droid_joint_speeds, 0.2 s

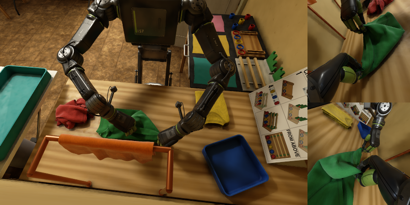R joints 69 28 -75 74 94 -59 -39, 551 -58 91, 0 0 -100, 24 97 0, 0, tips 18 46 121, 23 60 126, 3 60 125, -13 53 122, -28 55 110. L joints 64 30 -69 65 91 -57 -42, 589 127 54, -1 0 -100, -42 91 0, 0, tips 16 -46 122, 21 -60 126, 4 -53 124, -13 -50 122, -28 -52 110. Torso joints 438. Base. Camera 830 92 812, -51 -5 -86, -10 100 0

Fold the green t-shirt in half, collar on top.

[0.27, 0.10, -0.24, 0.55, -0.26, 0.15, 0.90, 1.00, 0.000, 0.000, 0.000, 0.000, 0.000, 0.000, 0.000, 0.000, 0.000, 0.000, 0.000, 0.000, 0.000, 0.000, 0.000, -0.01, 0.00, 0.03, -0.02, 0.04, -0.01, -0.15, 1.00, 0.000, 0.000, 0.000, 0.000, 0.000, 0.000, 0.000, 0.000, 0.000, 0.000, 0.000, 0.000, 0.000, 0.000, 0.000, 0.001, 0.000, 0.000, 0.00]
